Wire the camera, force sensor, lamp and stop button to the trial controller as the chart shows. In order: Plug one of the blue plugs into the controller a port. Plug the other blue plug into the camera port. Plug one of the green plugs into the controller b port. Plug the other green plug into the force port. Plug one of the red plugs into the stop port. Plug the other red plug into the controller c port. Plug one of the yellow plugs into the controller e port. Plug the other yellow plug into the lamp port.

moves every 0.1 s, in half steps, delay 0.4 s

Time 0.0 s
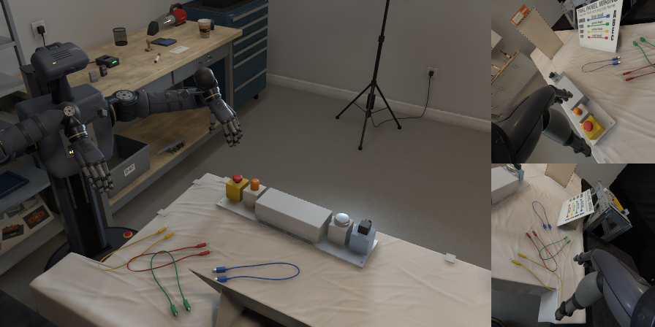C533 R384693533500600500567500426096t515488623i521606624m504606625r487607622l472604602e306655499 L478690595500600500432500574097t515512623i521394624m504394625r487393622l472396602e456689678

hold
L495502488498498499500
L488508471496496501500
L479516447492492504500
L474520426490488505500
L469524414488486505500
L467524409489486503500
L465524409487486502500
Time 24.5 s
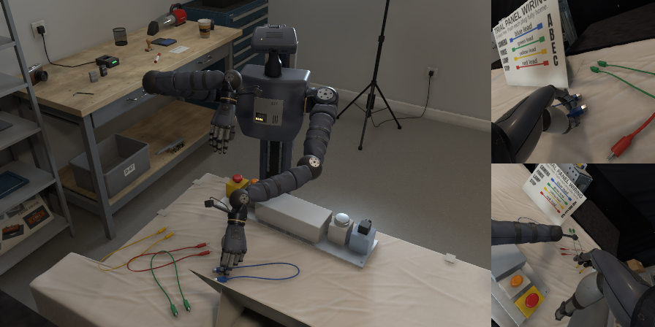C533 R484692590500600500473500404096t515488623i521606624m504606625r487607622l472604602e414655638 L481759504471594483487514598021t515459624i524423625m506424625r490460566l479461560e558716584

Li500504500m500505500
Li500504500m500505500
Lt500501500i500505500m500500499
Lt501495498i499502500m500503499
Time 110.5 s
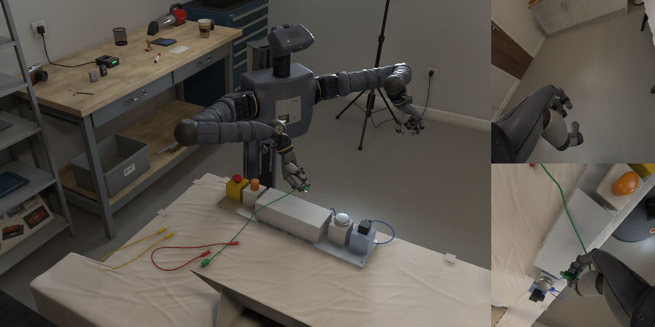C533 R554721565574533442475594521007t515546623i523567625m506567625r490543556l478542551e451675576 L661708630490598484402488486016t517475607i517431608m506457574r490460566l479461559e670675707

R527510528493508489500
R529514528493510489500
R530520531493512489500
R530524531493512489500e582522487
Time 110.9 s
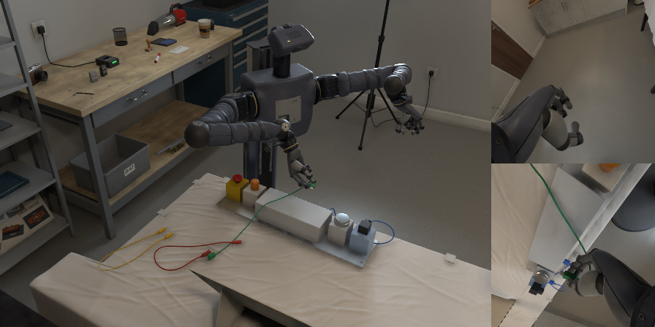C533 R559722570572526436482597519007t515546623i523567625m506567625r490543556l478542551e461675572 L661708630490598484402488486016t517475607i517431608m506457574r490460566l479461559e670675707

R528524530492512487500e583514491
R524522529491512489500e580520494
R521522526494510492500e566524496
R515516518496506492500
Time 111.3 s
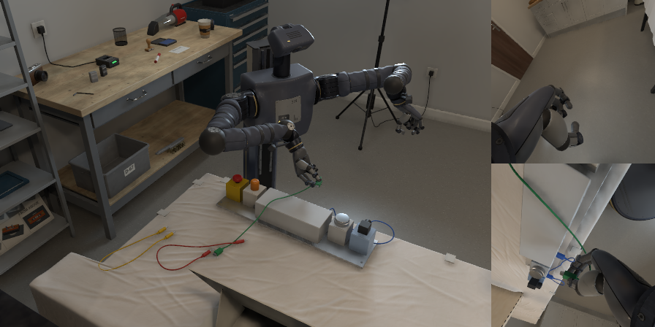C533 R566725577568516429492599514007t515546623i523567625m506567625r490543556l478542551e474679568 L661708630490598484402488486016t517475607i517431608m506457574r490460566l479461559e670675707

R510510509497504495500
R503504505
hold
hold
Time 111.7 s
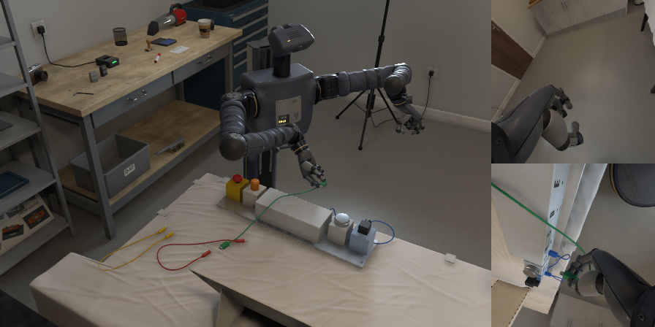C533 R572729583563507423501600509007t515546623i523567625m506567625r490543556l478542551e490683566 L661708630490598484402488486016t517475607i517431608m506457574r490460566l479461559e670675707

R500500500
R500502500 L500500500
R500510500e500510500 L500510500e500512500
R500526500e500526500 L500526500e500528500
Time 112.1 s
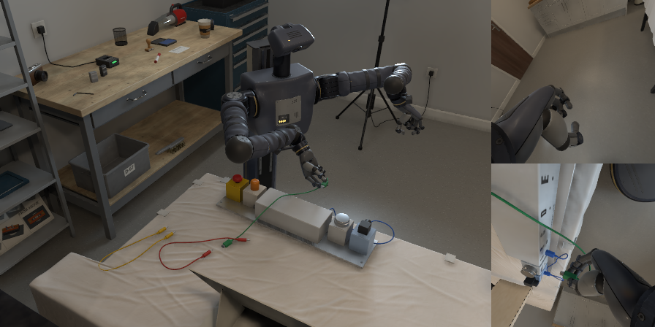C533 R573730584562504421503600508007t515546623i523567625m506567625r490543556l478542551e494686566 L661708630490598484402488486016t517475607i517431608m506457574r490460566l479461559e670675707

R500540500e500540500 L500542500e500542500
R500548500e500548500 L500546500e500546500
R500546500e500546500 L500544500e500546500
R500534500e500536500 L500534500e500536500
R500516500 L500518500e500520500
